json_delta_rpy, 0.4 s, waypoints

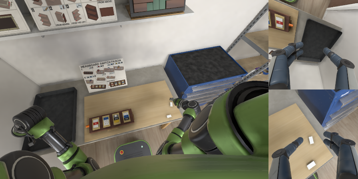R 401 -475 164, 50 -35 -79, -49 -87 7, 55, tips 0 -37 146, 12 36 147, -12 36 147. L 334 464 379, 16 19 -97, -26 96 14, 55, tips 0 37 146, 12 -35 147, -12 -35 147. Base. Head -14 59. Camera 98 -16 1010, 50 -12 -86, -24 -97 0

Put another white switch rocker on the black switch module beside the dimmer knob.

{"right": {"position": {"x": 13.3, "y": -2.6, "z": -47.6}, "rotation": {"roll": 25.6, "pitch": 5.8, "yaw": -35.9}, "thumb": {"thumb_x": 0.0, "thumb_y": -0.5, "thumb_z": 0.0}, "index": {"index_x": 0.0, "index_y": -0.1, "index_z": 0.3}, "middle": {"middle_x": 0.0, "middle_y": 0.1, "middle_z": 0.1}}, "left": {"position": {"x": 0.1, "y": 0.2, "z": -0.3}, "thumb": {"thumb_x": 0.0, "thumb_y": 0.4, "thumb_z": -0.3}, "index": {"index_x": 0.0, "index_y": -1.0, "index_z": 0.0}, "middle": {"middle_x": 0.0, "middle_y": -0.3, "middle_z": 0.0}}, "base": {"forward": 0.0, "left": -0.2, "turn_left": 0.0}, "head": {"pan": 0.2, "tilt": 0.0}}
